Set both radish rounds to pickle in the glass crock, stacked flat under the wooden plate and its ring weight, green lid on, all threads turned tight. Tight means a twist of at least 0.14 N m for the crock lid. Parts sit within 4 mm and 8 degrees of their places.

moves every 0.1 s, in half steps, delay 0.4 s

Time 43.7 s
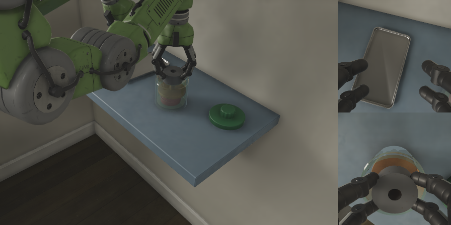C540 R509622442500600500600500499037t519474646i518527646m482527646r482473646e474575374 L480611477534585539581495442065t519540647i518459647m482459647r482541647e396576411

Rt500486501i500509501m500509501r500491501
Rt500484501i500510501m500510501r500490501
Rt500485500i500511501m500511501r500489501
R499500498t500495500i500509500m500509500r500491500
Rt500502499m500508499r500494499
R499500498t500505500i500503499m500507499r500495499
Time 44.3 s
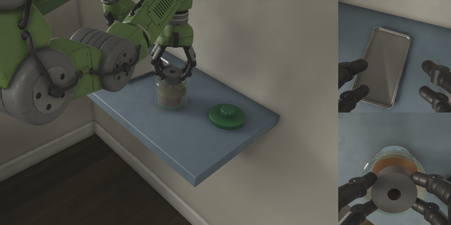C540 R509622442500600500600500499044t519469646i518529646m482528646r482471646e474575374 L480611477534585539581495442065t519540647i518459647m482459647r482541647e396576411

Rm500504499r500498499
Rm500499500r500501500
Rt499499500
hold
hold
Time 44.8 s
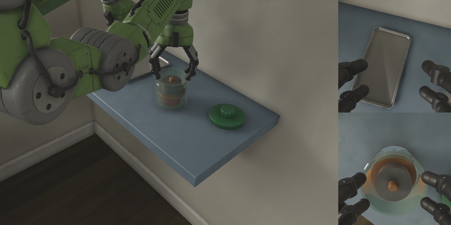C540 R509622442500600500600500499066t519459646i518541647m482542646r482458646e474575374 L480611477534585539581495442065t519540647i518459647m482459647r482541647e396576411

R505484497500486500500t500499500 Lt500506500i500494500m500495500r500505500
R509472496500470500500 Lt500511500i500489500m500489500r500511500
R518472495500446500500 Lt500516500i500484500m500485500r500515500
R526484489499426498500 Lt500517500i500483500m500483500r500517500
R532490487500412500500e520510508 Lt500517500i500482500m500482500r500518500
R534490489500404500500e520510508 Lt500514500i500482499m500482499r500518499e501496502
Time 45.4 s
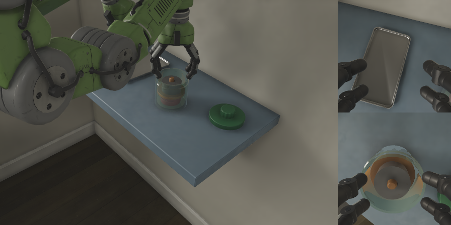C540 R510620442500600500600500507066t518459646i518541646m482542646r482459646e475575375 L480611477534585539581495442071t519544647i518457647m482457647r482543647e396576411

R535492488500400500500
R535492488500400500500 Lt499505500r500506500
R534498486499400498500e518498502 Lt499504499i500499500
R534498486499400498500 Lt500502500
R535500483500400500500
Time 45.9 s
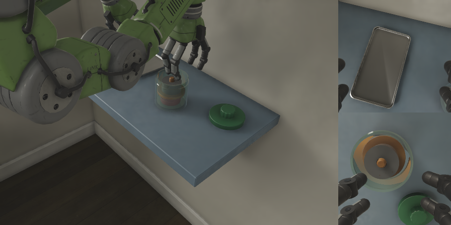C540 R518616440500600500568500574066t518459646i518541646m482542646r482459646e479575376 L480611477534585539581495442125t519570647i518429647m482429647r482571647e396577411

R535500483500400500500 L503498493
R535500483500400500500 L517496479504500495500
R532502483500400500500e519502499 L534494462509502491500
R532504480500400500500e517498496 L546496441515504490500
R533504482500400500500 L555498422520504483500
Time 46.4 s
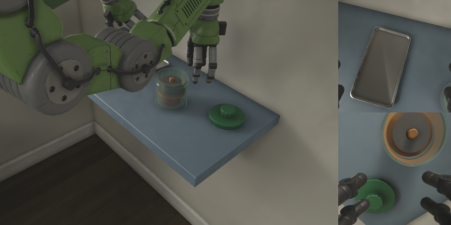C540 R527616436500600500481500598066t518459647i518541646m482542646r482459646e484576376 L480611477534585539581495442126t519574647i518426646m482426646r482575647e395575411

R535506480500398500500 L557504404525504480500
R532508480502398499500 L554508392527506479500
R531514478502400499500 L540518387530506477500
R532518480499402498500 L525530385535506473500
R529520482499410498500 L504542394535506473500
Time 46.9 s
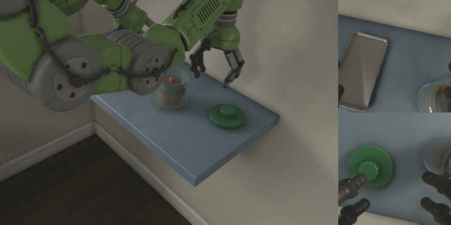C540 R537617432499600499409500542066t518459646i518541646m482542646r482459646e489577376 L491610463543576549579494439126t519574647i518426646m482426646r482574647e394579408

R523524484502422499500 L487552409535506473500
R517534486502440499500 L471560427534504476500
R512536489500458500500 L464562445531504478500
R505524494499478498500 L462556463526504482500
L465546478520502486500
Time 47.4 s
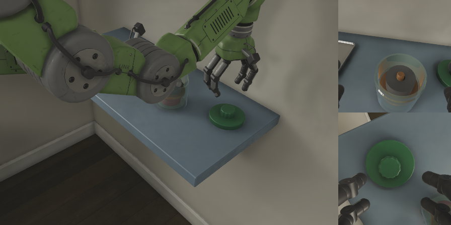C540 R546622427500600499410499456066t518459646i518541646m482542646r482459646e493580374 L499617434559547565575496434126t519574647i518426646m482426646r482574647e386587403

R496500498 L478526489511500492500
hold
L499500498500500500500
hold
hold
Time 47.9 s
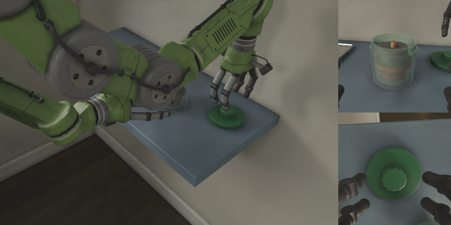C540 R549629425500600499425500434066t518459646i518541646m482542646r482459646e494582373 L491630423567520572573500432126t519574647i518426646m482426646r482574647e381595405

L498498501
R497498500
R496498501
hold
hold
hold
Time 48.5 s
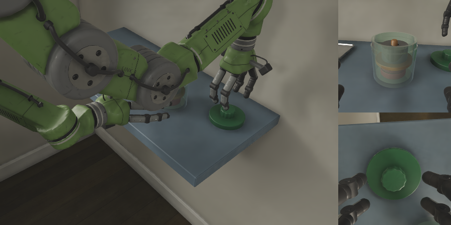C540 R549629425500600499425500434066t518459646i518541646m482542646r482459646e494583373 L491630422567519572573500432126t519574647i518426646m482426646r482574647e381595405

R498518501503498500500t500505500i500495500m500495500r500505500 L517504520
R498538504 L536508541
R500546503t500501500i500499500m500499500r500501500 L544510550
R498540501t500505499i500492499m500492499r500508499 L544512550
R497532500t500501500i500498500m500498500r500501500 L540510543
R497522500t500504500i500494500m500494500r500506500 L532508536
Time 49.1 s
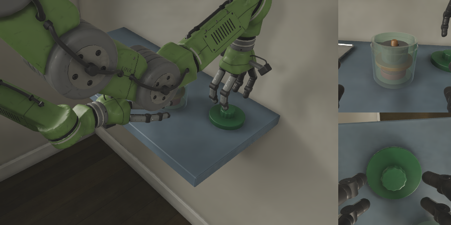C540 R548630425500600500425500434065t518460647i518541646m482541646r482460646e494583373 L492631424567519572573500432126t519574647i518426646m482426646r482574647e382595404

R497512500t500499501i500502501m500502501r500498501 L524506527
L518504522
Rt500498500 L509502513
Rm500501500
hold
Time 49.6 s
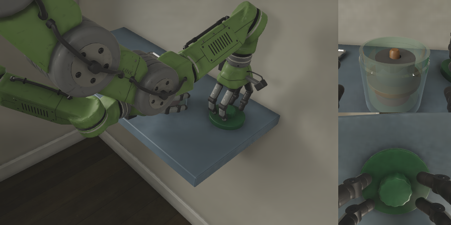C540 R548641426500600500425500434053t518465646i518534646m482534646r482466646e493585372 L504634436567519572573500432126t519574647i518426646m482426646r482574647e390596403

hold
Rt500503500i500497500m500497500r500503500 Lt500497500i500504501m500504501r500497500
Rt500505500i500495500m500495500r500505500 Lt500495500i500506501m500506501r500495500
Rt500505500i500495500m500495500r500505500 Li500505500m500506500
Rt500505500i500495500m500495500r500506500 Lt500496500i500504500m500504500r500496500
Rt500505500i500495500m500494500r500506500 Li500503500m500504500r500496500
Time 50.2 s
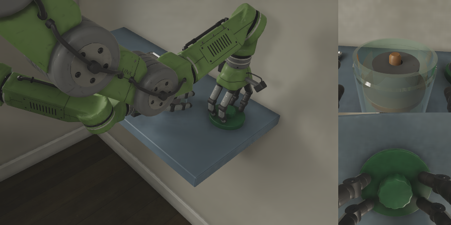C540 R548641426500600500425500434056t518464647i518536647m482536647r482465647e493585372 L507635440567519572573500432126t519574647i518426646m482426646r482574647e392597403

Rt500505500i500495500m500494500r500506500 Lt500497500i500504500m500505500
Rt500505500i500494500m500494500r500506500 Lt500498500i500504500r500497500
Rt500505500i500494500m500494500r500506500 Lt500497499i500504499m500504499r500497499
Rt500505500i500494500m500494500r500506500 Lt500497499i500503499m500504499r500497499
Rt500505500i500494500m500494500r500506500 Lt500497500i500504500m500505500r500496500
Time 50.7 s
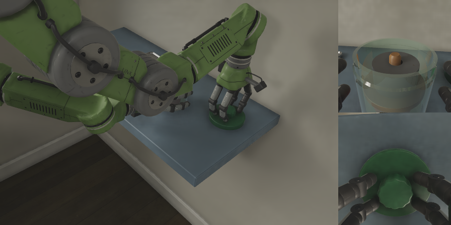C540 R548641426500600500425500434041t518472647i518529647m482528647r482473647e493585372 L507635440567519572573500432117t519567647i518434647m482435647r482566647e392597403

Rt500505500i500494500m500494500r500506500 Lt500496500i500505500m500506500r500495500
Rt500501500i500499500m500497500r500506500 Lt500496500i500505500m500506500r500495500
Rt500505498i500491497m500491497r500509497 Lt500496500i500505500m500506500r500495500
Rt500512496i500482493m500483493r500517493 Lt500497500i500505500m500506500r500495500
Rt500512496i500482493m500483493 Lt500497500i500505500m500501500r500495500
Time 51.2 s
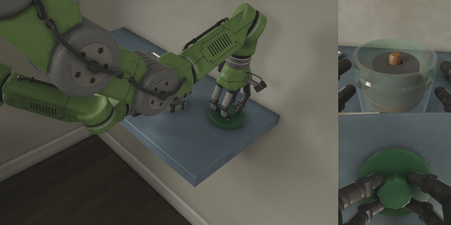C540 R548641426500600500425500434026t518479647i518521647m482520647r482481647e493585372 L507635440567519572573500432106t519562647i518440647m482442646r482561647e392597403

Rr500516493 Lt500496500i500501500r500495500
Rt500510496 Lt500496500r500499500
Lt500496500
Li500508501m500508501r500493501
Lt500491500i500519500m500519500r500483500
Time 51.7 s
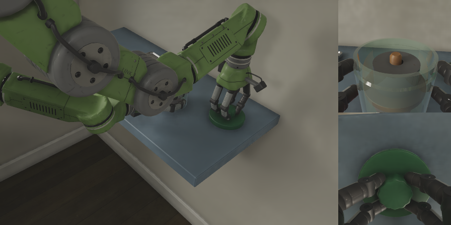C540 R548641426500600500425500434021t519482646i518519646m482518646r482483647e493585372 L507635440567519572573500432094t519556646i518446646m482447646r482554647e392597403

Lt500484501i500529499m500528499r500474499
Lt500483500i500529498m500528498r500473498
Li500527498
Lt500483500
R499496498
R499482498
R497466500
R494452502500496500500
R486440505500490500500
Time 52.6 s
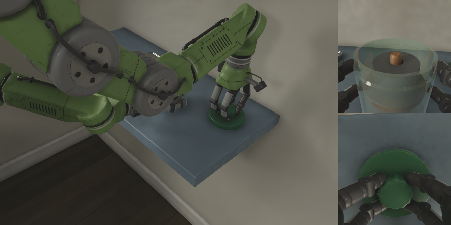C540 R548641426500600500425500434021t519482646i518519646m482518646r482483646e493585372 L507635440567519572573500432090t519553647i518448647m482449647r482552647e392597403

R469428515500476500500t499510496i500482493m500483493r500516493
R451424527500458500500t499512495i500480492m500481492r500519492
R432430535498440501500t499513494i500478490m500479491r500521490
R415442542498426501500t499514494i501477490m501478491r500522490
R404458540498418501500e461478517 Le503502500
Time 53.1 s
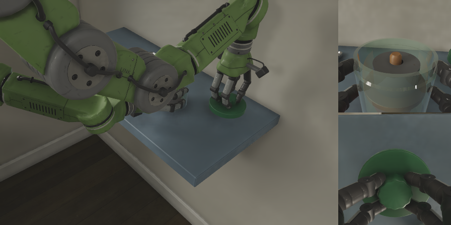C540 R546630427500600501429501430021t519482646i518519646m482518646r482483646e493584373 L507635440567519572573500432090t519553647i518448647m482449647r482552647e392597403

R400470538498416501500
R407484531498422501500
R418496523498430501500
R435502516500446503500
R454508510501460502500
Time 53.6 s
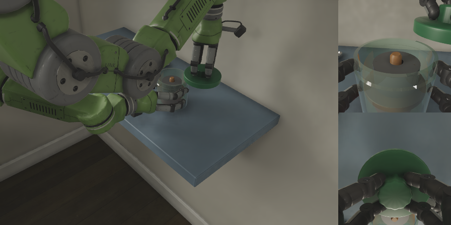C540 R526614437501600501484501401020t519483646i518518646m482517646r482484646e485580377 L507635440567519572573500432090t519553647i518448647m482449647r482552647e392597403

R475506506500478500500
hold
hold
hold
R498498497
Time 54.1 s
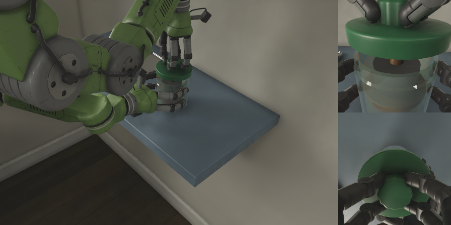C540 R509614442500600501535500406020t519483646i518518646m482517646r482484646e476580378 L507635440567519572573500432090t519553647i518448647m482449646r482552647e392597403

hold
R498504497
R499512496501500502500
R499518496
R498516497
R496514498
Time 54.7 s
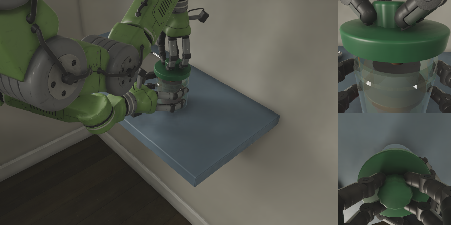C540 R508614442500600500536500407020t519483646i518518646m482517646r482484646e476580378 L507635440567519572573500432090t519553647i518448647m482449647r482552647e392597403

R497512500
R499508498500510500500
R497504500500526500500
R496500498500544500500
R494500499500562500500
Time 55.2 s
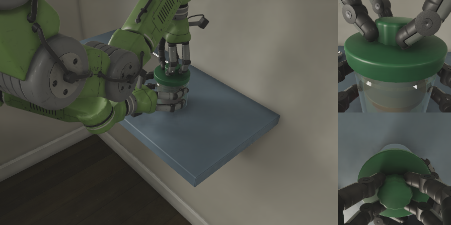C540 R508619442500600501536501407020t519483646i518518646m482517646r482484646e475583377 L507635440567519572573500432090t519553647i518448647m482449647r482552647e392597403

R494502499498582501500i501478491m501479491r501522490
R494502499498596501500
R493500497500602500500
R494500495500606500500
R495502493500606500500
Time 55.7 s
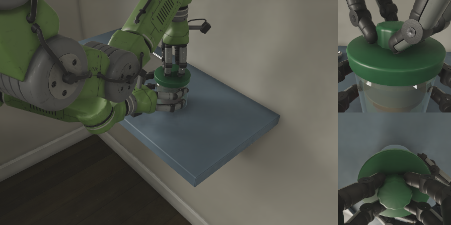C540 R508620442500600501506501400020t519482646i518518646m482517646r482484646e475582377 L507635440567519572573500432090t519553647i518448647m482449646r482552647e392597403

R497502495498606501500
R499500496498606501500i501479491m501480491r501522490
R500502497498606501500
R499502498500606500500
R497500500500606500500
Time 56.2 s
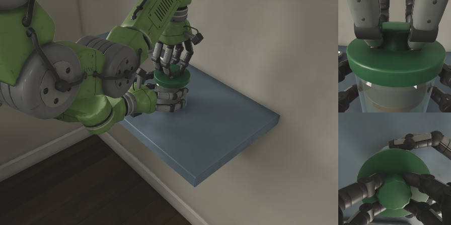C540 R508620442500600501423501436020t519482646i518518646m482516646r482483646e474579375 L506635440567519572573500432090t519553647i518448647m482449646r482552647e392597403

R497500500500606503500
R496500501500606503500
R494500499500604500500
R496500498500604500500i501479491m501480491r501522490
R496500498501604502500i501480491m501480491r501522490
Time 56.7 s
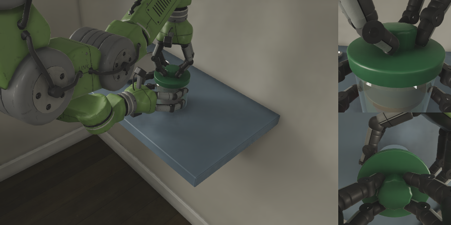C540 R508620442500600500404500529020t519482646i518518646m482516646r482483646e474574374 L506635439567519572573500432090t519553647i518448647m482449646r482552647e392597403

R496500498501606502500i501479491m501480491r501522490
R494500499500604500500i501479491m501480491r501522490
R494500499498604501500i501479491m501480491r501522490
R494500499501604502500i501479491m501480491r501522490
R494500499501604502500i501479491m501479491r501522490
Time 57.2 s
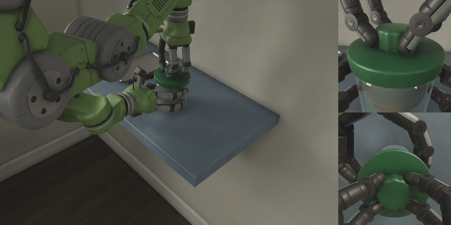C540 R509620442500600500471500596020t519482646i518518646m482516646r482483646e474569374 L506635439567519572573500432090t519553647i518448647m482449646r482552647e392597403

R494500499500606500500i501479491m501480491r501522490
R494500499500604500500i501479491m501479491r501522490
R496500501500604500500i501479491m501479491r501522490
R496500501501604502500i501479491m501479491r501522490
R496500501501606502500i501479491m501479491r501522490e500498500
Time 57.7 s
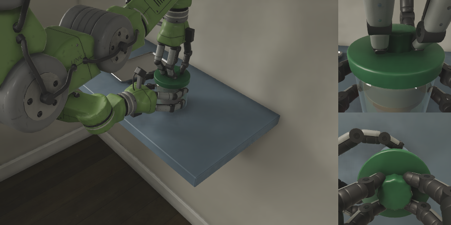C540 R509620442500600500564500577020t519482646i518518646m482517646r482484646e473564373 L506635439567519572573500432090t519553647i518448647m482449646r482552647e392597403

R497500500500606500500i501479491m501479491r501522490e501508502 Le504496499
R497500500500596500500i501479491m501479491r501522490
R497500500500580500500i501479491m501479491r501522490e500500500
R497500500500556500500i501479491m501479491r501522490
R497498500500524500500i501479491m501480491r501522490
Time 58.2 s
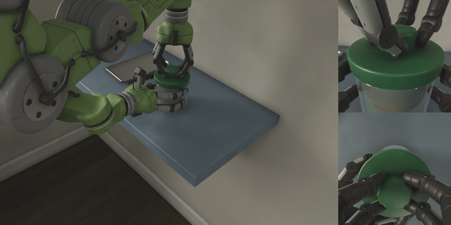C540 R508621442500600500599501490020t519482646i518518646m482517646r482484646e473560373 L506635440567519572573500432090t519553647i518448647m482449646r482552647e392597403

Ri501479491m501479491r501522490
Ri501479491m501479491r501522490
Ri501479491m501479491r501522490
R497500500t500507497i501489496m501489496r501511496
Rt499500500i500499500m500499500r500501500
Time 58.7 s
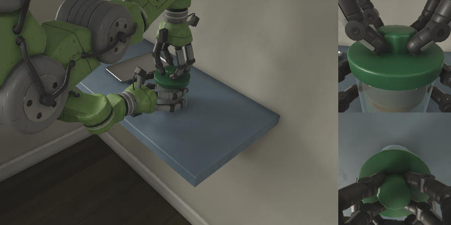C540 R508621442500600500575500434020t519482646i518518646m482517646r482484646e473560373 L506635440567519572573500432090t519553647i518448647m482449646r482552647e392597403

Rt500499500i500501500m500501500r500499500
Rt500498500i500501500m500501500r500498500
Rt500498500i500501500m500502500r500498500
Rt500497500i500502500m500502500r500497500
Rt500490500i500509500m500511500r500489500
Ri500513500m500514500r500485500
Ri500513500m500515500r500485500
Ri500510500m500511500r500489500
R499496498i500507500m500507500r500493500
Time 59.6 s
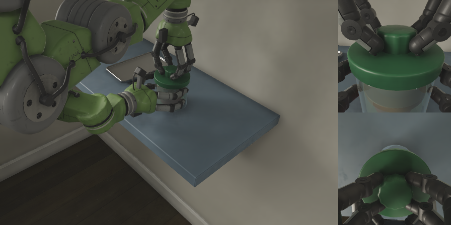C540 R508621442500600500575500434026t519479646i518521646m482520646r482481646e473560373 L506635440567519572573500432090t519553647i518448647m482449646r482552647e392597403

R500488497t499499501i500504501
R500486497500482500500i500498501m500498501r500503501
R499490498500450500500i500495501m500495501r500506501
R497494500500422500500i500494500m500494500r500506500
R499496498500404500500m500496500
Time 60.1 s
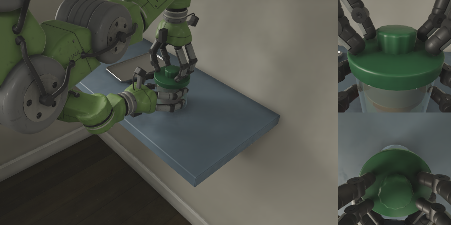C540 R508621442500600500575500434050t519470646i518536646m482536646r482464646e473560373 L506635440567519572573500432090t519553647i518448647m482449646r482552647e392597403

R499498498500396500500e502522503 Le503498500
R499498498501394502500
R499498498501394502500
R500498500502394499500
R499500498502394499500
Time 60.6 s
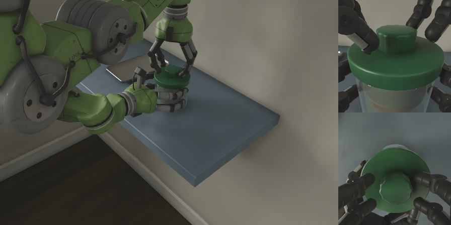C540 R508618442500600500598500481047t518469647i518532647m482532646r482468647e473561373 L506635440567519572573500432090t519553647i518448647m482449646r482552647e392597403

R499500498500394500500e503522505 Le503498500
R499500498500394500500
R499500498500394500500
R499498498500392500500
R499498498500392500500
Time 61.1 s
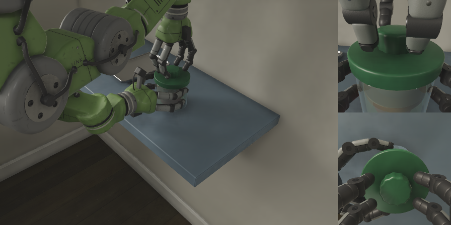C540 R508618442500600501570500572046t518469647i518531647m482531647r482469646e474566373 L506635440567519572573500432090t519553647i518448647m482449646r482552647e392597403

R499498498500394500500
R497500500502394499500
R500502500502404499500e502522506 Le503498500
R499504498500418500500
R499506498500444500500
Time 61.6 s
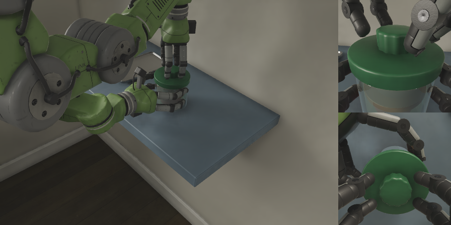C540 R508618441499600500477500597046t518469647i518531647m482531647r482469646e474571374 L506635440567519572573500432090t519553647i518448647m482449646r482552647e392596403

R499510498500476500500
hold
R499502498500500500500
hold
hold
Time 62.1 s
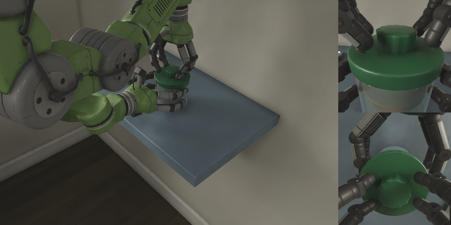C540 R508619441499600500414499551046t518469647i518531647m482531647r482469646e474575375 L506635440567519572573500432090t519553647i518448647m482449646r482552647e392596403

hold
hold
R499500498
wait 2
Rt500503500i500497500m500497500r500502500
Rt500505500i500495500m500495500r500504500
R499500498500504500500t500506500i500495500m500495500
R499500498500522500500t500506500i500495500m500495500r500504500
R499500498500544500500t500506500i500495500m500495500r500504500
R499500498502572499500t500506500i500495500m500495500r500504500
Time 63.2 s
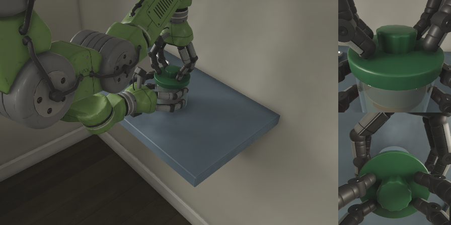C540 R508621441499600500413499549043t518471647i518530647m482530647r482469646e474576375 L506635440567519572573500432090t519553647i518448647m482449646r482552647e393596403

R499502498502592499500t500506500i500495500m500495500r500504500
R499502498500602500500t500506500i500495500m500495500r500504500e497490495
R497502500501604502500t500506500i500495500m500500499r500504500
R499502498502602499500t500501500i500499500r500504501
R499504498502604499500t500501499r500504500
